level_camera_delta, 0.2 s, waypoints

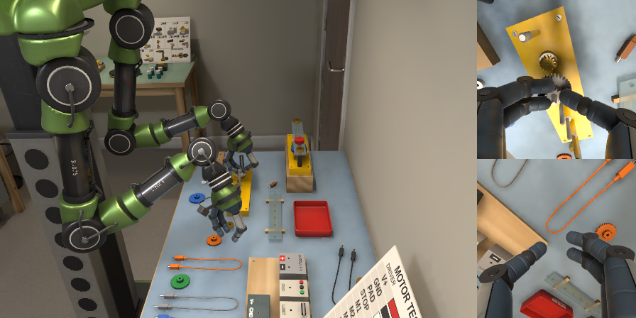R -63 735 849, 0 100 -1, -72 1 70, 24, tips 0 -21 146, 12 20 146, -12 20 146. L -32 789 1230, -1 100 -5, 89 -1 -46, 6, tips 0 12 129, 12 -10 130, -12 -13 131. Base. Camera 851, -3 51 86, 100 5 0

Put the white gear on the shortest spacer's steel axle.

R500500500500500500501t500500500i500500500m500501500 L501506500500500500494t500497499i500501499m500505497 B500500500
